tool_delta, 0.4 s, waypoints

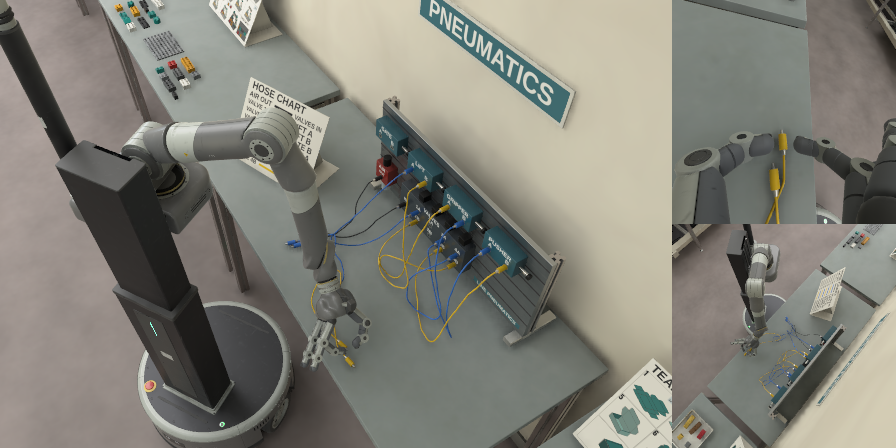R 4 1459 781, 29 70 -66, -84 -14 -52, 23, tips 0 -24 158, 30 125 157, 0 22 160, -30 125 157. Base. Camera 1515, -2 76 64, 100 2 0

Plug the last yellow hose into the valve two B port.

R449499446517501484499t500500500i500500501m500500500r500500500
